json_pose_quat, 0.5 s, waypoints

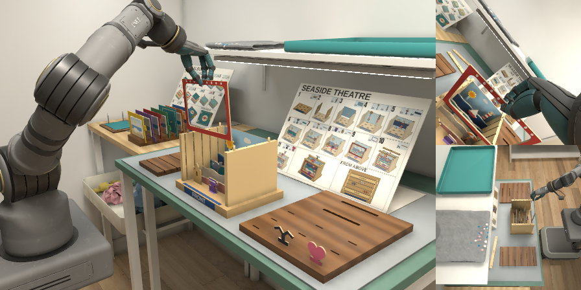R 477 12 323, 23 -3 -97, 97 5 23, 0, tips 13 37 103, 17 48 105, 3 48 104. Base. Camera -33 -779 445, 55 78 -29, 81 -58 -2
{"arm": {"position": [0.477, 0.012, 0.323], "rotation": [0.096, 0.686, 0.718, 0.067], "gripper": 0.000, "thumb": [0.013, 0.037, 0.103], "index": [0.017, 0.048, 0.105], "middle": [0.003, 0.048, 0.104]}, "base": [0.000, 0.000, 0.000]}

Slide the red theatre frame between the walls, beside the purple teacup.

{"arm": {"position": [0.476, 0.011, 0.305], "rotation": [0.094, 0.686, 0.718, 0.065], "thumb": [0.013, 0.047, 0.099], "index": [0.017, 0.041, 0.103], "middle": [0.003, 0.044, 0.103]}}
